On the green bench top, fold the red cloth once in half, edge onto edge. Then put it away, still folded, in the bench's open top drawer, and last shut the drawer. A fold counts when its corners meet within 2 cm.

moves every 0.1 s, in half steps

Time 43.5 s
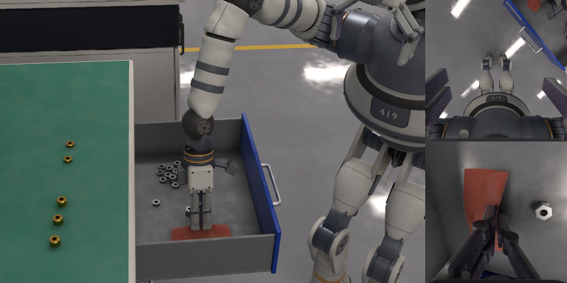C536 R500720473504596473488527595002e518607518 L573612473500600500421500561120e631583452

hold
hold
R500500500500500500517
hold
hold
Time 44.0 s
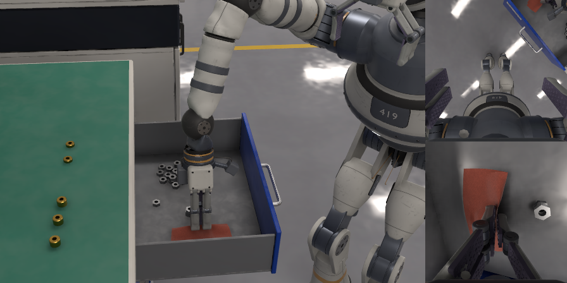C536 R500720473504596473488527595003e518607518 L573612473500600500421500561120e631583452

hold
hold
hold
R500486500504500500500
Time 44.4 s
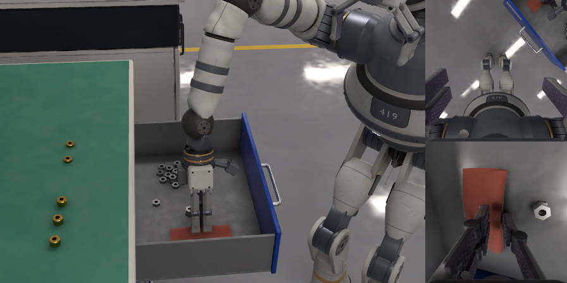C536 R500720473504596473488527596019e518607518 L573612473500600500421500561120e631583452

R500464504510500501500
R510436503516500504500
R524412498522500504500
R537400494526502505500
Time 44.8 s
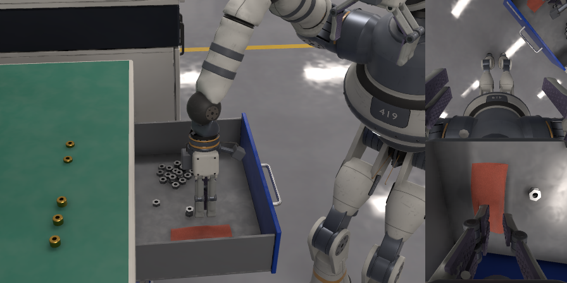C536 R503706473502599484488516598019e529598514 L573612473500600500421500561120e631583452

R543398490526500503500
R541410490524500502500
R533428489520500502500
R523454494
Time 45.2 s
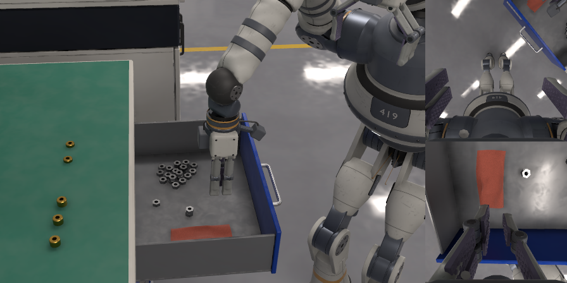C536 R511689471499600498488502599019e547590510 L574612473500600500421500561120e631583452

R510478497506500499500
hold
hold
hold
hold
